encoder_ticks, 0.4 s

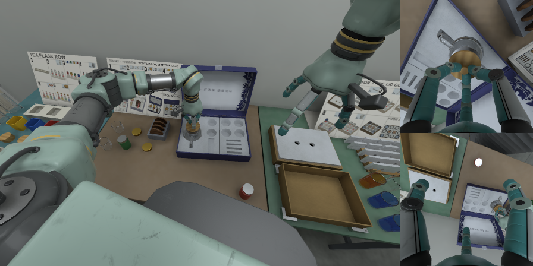R joints 107 29 -83 106 -115 125 126, 441 -105 411, 0 0 -100, 0 100 0, 142, tips 0 -82 147, 71 41 147, -71 41 147. L joints 74 39 -88 86 -132 98 108, 543 244 123, 0 0 -100, 0 100 0, 10, tips 0 11 146, 16 -9 146, -8 -5 146. Torso joints 462. Base. Head 22 52. Camera 97 28 690, 56 23 -80, 37 -93 0
3268,2378,1106,3253,740,3472,3478,142,0,-82,147,71,41,147,-71,41,147,2896,2497,1051,3032,547,3164,3274,10,0,11,146,16,-9,146,-8,-5,146,462,0,0,2048,2296,2644

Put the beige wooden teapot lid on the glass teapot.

3268,2378,1106,3253,740,3472,3479,142,0,-82,147,71,41,147,-71,41,147,2886,2490,1052,3016,546,3154,3271,0,1,1,141,5,0,140,-1,-1,142,462,0,0,2048,2297,2644
